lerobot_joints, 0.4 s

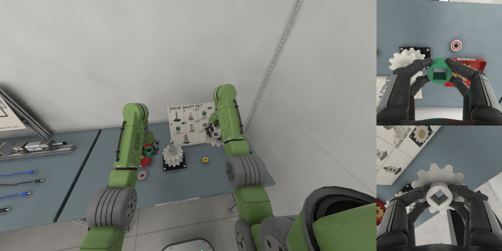R joints 6 11 89 16 112 157 -123, 562 -246 244, 0 -1 -100, -64 -77 1, 33, tips 19 -24 145, 18 25 145, -18 24 146, -18 -24 145. L joints -9 1 89 27 111 158 30, 535 123 209, -1 0 -100, 0 100 0, 22, tips 20 18 144, 18 -20 145, -18 -20 145, -18 22 146. Torso joints 768. Base. Camera 117 -14 760, 72 -12 -68, -17 -99 0
{"right_j1.pos": 5.5, "right_j2.pos": 11.2, "right_j3.pos": 89.3, "right_j4.pos": 15.6, "right_j5.pos": 112.0, "right_j6.pos": 156.6, "right_j7.pos": -123.3, "right_grip.pos": 26, "right_thumb_x.pos": 18.6, "right_thumb_y.pos": -24.3, "right_thumb_z.pos": 145.3, "right_index_x.pos": 18.4, "right_index_y.pos": 24.8, "right_index_z.pos": 145.5, "right_middle_x.pos": -18.4, "right_middle_y.pos": 24.0, "right_middle_z.pos": 145.5, "right_ring_x.pos": -18.4, "right_ring_y.pos": -23.7, "right_ring_z.pos": 145.3, "left_j1.pos": -9.4, "left_j2.pos": 0.6, "left_j3.pos": 88.9, "left_j4.pos": 26.5, "left_j5.pos": 110.8, "left_j6.pos": 158.3, "left_j7.pos": 30.2, "left_grip.pos": 17, "left_thumb_x.pos": 20.3, "left_thumb_y.pos": 17.7, "left_thumb_z.pos": 144.1, "left_index_x.pos": 18.4, "left_index_y.pos": -20.3, "left_index_z.pos": 145.1, "left_middle_x.pos": -18.4, "left_middle_y.pos": -20.5, "left_middle_z.pos": 145.0, "left_ring_x.pos": -18.4, "left_ring_y.pos": 21.6, "left_ring_z.pos": 145.6, "t1.pos": 767.5, "forward.pos": 0.0, "left.pos": 0.0, "turn_left.pos": 0.0}

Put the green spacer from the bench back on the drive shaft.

{"right_j1.pos": 5.6, "right_j2.pos": 11.2, "right_j3.pos": 89.6, "right_j4.pos": 15.3, "right_j5.pos": 112.0, "right_j6.pos": 156.8, "right_j7.pos": -123.5, "right_grip.pos": 15, "right_thumb_x.pos": 17.5, "right_thumb_y.pos": 3.7, "right_thumb_z.pos": 133.3, "right_index_x.pos": 20.4, "right_index_y.pos": -15.1, "right_index_z.pos": 124.5, "right_middle_x.pos": -16.4, "right_middle_y.pos": -13.9, "right_middle_z.pos": 126.6, "right_ring_x.pos": -16.4, "right_ring_y.pos": 13.3, "right_ring_z.pos": 127.3, "left_j1.pos": -14.8, "left_j2.pos": 22.5, "left_j3.pos": 78.4, "left_j4.pos": 16.6, "left_j5.pos": 107.8, "left_j6.pos": 161.6, "left_j7.pos": 32.7, "left_grip.pos": 5, "left_thumb_x.pos": 18.3, "left_thumb_y.pos": -4.3, "left_thumb_z.pos": 134.1, "left_index_x.pos": 19.4, "left_index_y.pos": 16.7, "left_index_z.pos": 125.1, "left_middle_x.pos": -17.4, "left_middle_y.pos": 16.5, "left_middle_z.pos": 125.0, "left_ring_x.pos": -17.4, "left_ring_y.pos": -17.4, "left_ring_z.pos": 124.6, "t1.pos": 767.5, "forward.pos": -0.2, "left.pos": -0.1, "turn_left.pos": 0.0}
